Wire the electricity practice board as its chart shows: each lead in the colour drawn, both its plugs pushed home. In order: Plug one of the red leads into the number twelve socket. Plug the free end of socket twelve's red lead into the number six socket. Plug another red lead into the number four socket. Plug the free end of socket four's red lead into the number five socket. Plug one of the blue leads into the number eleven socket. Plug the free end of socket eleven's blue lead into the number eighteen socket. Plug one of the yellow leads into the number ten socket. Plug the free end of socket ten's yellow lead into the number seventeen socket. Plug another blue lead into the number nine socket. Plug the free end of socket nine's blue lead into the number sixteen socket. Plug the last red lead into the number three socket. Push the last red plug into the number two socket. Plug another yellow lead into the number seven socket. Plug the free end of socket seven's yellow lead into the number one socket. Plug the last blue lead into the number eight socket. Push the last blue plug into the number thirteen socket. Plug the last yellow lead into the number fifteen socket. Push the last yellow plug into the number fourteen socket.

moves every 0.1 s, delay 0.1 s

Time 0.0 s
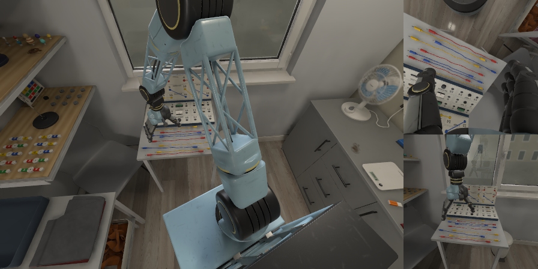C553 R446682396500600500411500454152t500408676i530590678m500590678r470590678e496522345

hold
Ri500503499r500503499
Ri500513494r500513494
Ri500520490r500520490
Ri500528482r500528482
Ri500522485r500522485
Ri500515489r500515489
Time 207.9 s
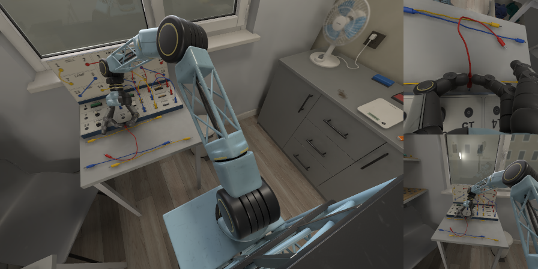C553 R403660384510579440411480460004t500484658i530595676m500511660r470595676e486554373

R498499503501500501500
R497495505502500501500
R497491506506501502500e506490496
R497488506514503504500e514474487
R498487506522504505500e517458473
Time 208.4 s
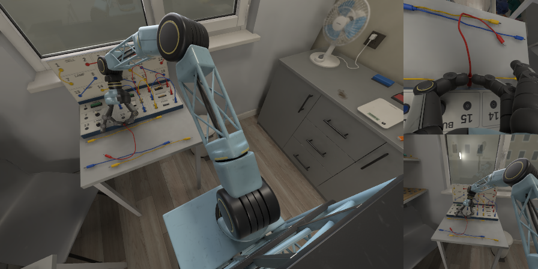C553 R402658386507583445411481459004t500484658i530595676m500511660r470595676e487553373

R498489505526504506500e514451462
R497492504528504507500
R497493505530504508500
R497494506532504508500
R497491506528502507500
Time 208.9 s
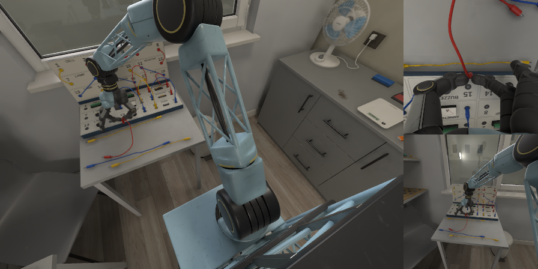C553 R400654390493599491409490459004t500484658i530595676m500511660r470595676e493529353

R498486503519501505500
R500476502511501503500t500508496m500488493
R500462501
R498449499
R497441498
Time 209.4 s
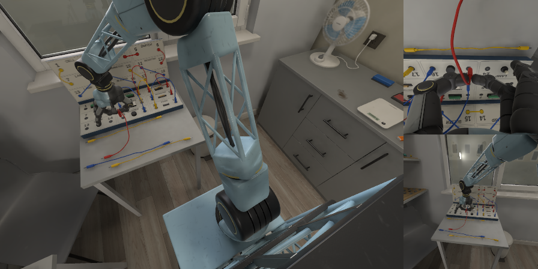C553 R399640392486598516409494459004t500484658i530595676m500511660r470595676e495516334

R494441500
R488447504
R478461514
R464477527
R458492537
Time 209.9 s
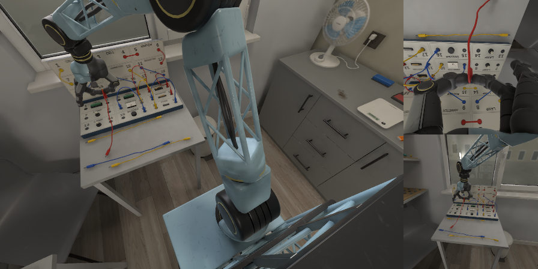C553 R391613395486598516409494459004t500484658i530595676m500511660r470595676e498512329

R461502540500499500500
R473509540501498500500
R489519544501497500500
R501527547500496501500
R507529549500495501500
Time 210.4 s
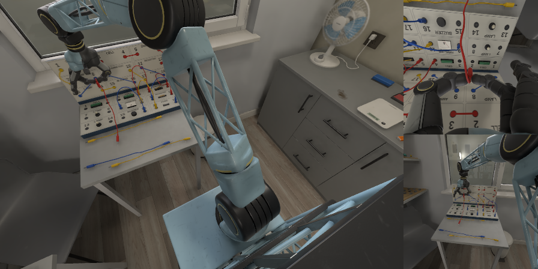C553 R377617417487598515410495456004t500484658i530595676m500511660r470595676e484528345

R508529542501496501500
R505532530
R503533517501499500500
R500534508
R499534503
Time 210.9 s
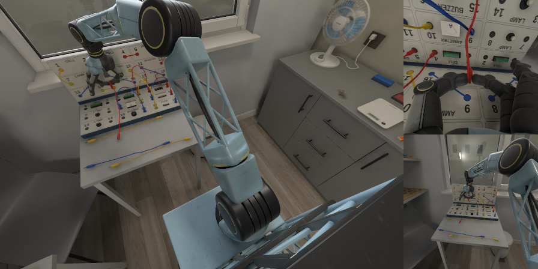C553 R380634434486598515413495451004t500484658i530595676m500511660r470595676e482539358

R500533501
R500528501
R500519501
R500509501
hold
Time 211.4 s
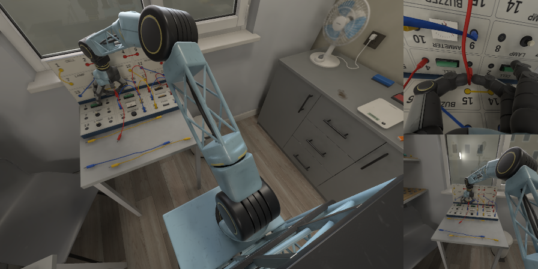C553 R379648434486598515413495451004t500484658i530595676m500511660r470595676e479544361

hold
hold
R500500500
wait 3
R500501500
R500503501498499499500
R500505501497499498500
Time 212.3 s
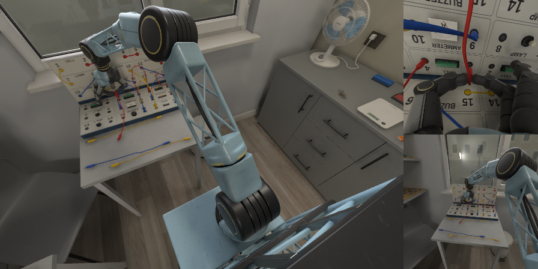C553 R379649435486598515413495451004t500484658i530595676m500511660r470595676e479544362

R500505501498500498500
R499503500
R499501501
R499503502
R499504501
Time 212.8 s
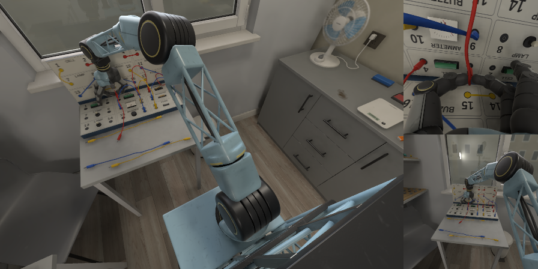C553 R379651435488598512413495451004t500484658i530595676m500511660r470595676e477548363

R500506500
hold
R500500500
hold
hold
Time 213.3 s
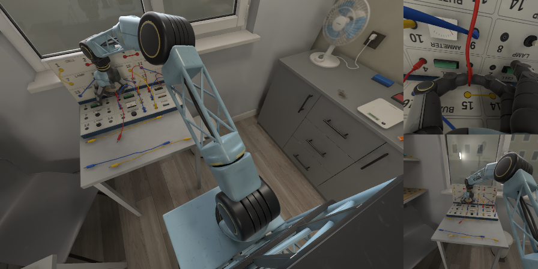C553 R379651435488598512413495451004t500484658i530595676m500511660r470595676e477548363

hold
hold
hold
R501498499499500499500
R501496499
R500496499
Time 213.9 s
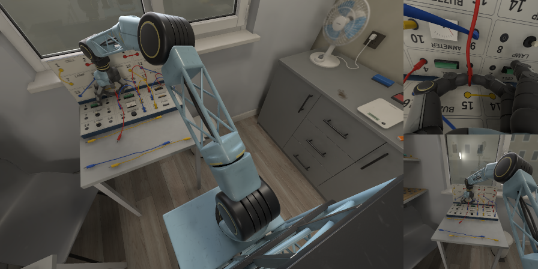C553 R379651435489599512413496451004t500484658i530595676m500511660r470595676e477548363

hold
hold
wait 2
R501500500501500499500
R502500499
R501500498501500499500
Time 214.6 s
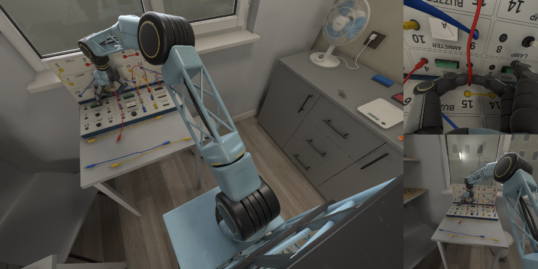C553 R379650435489599512413496451004t500484658i530595676m500511660r470595676e477548363

R501501499
R500502500
R500503502
R499503502
R499504501
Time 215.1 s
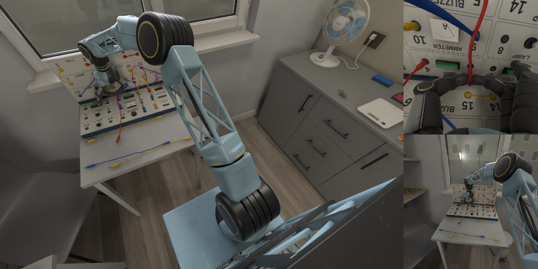C553 R379651435490599513413498451004t500484658i530595676m500511660r470595676e476548363

R499503501
R499503501
hold
hold
hold
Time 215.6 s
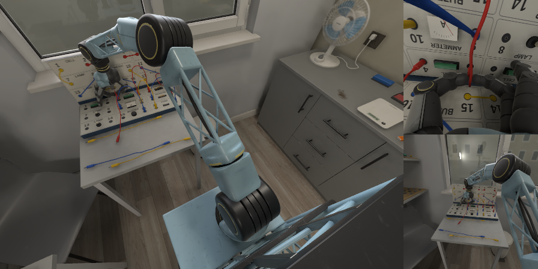C553 R379652435490599513413498451004t500484658i530595676m500511660r470595676e476549363

R500504500t500511493i500501500m500482489r500501499
R500507500t500513492m500479487
R499509500r500500499
R499510500i500499500
R499512500r500499501
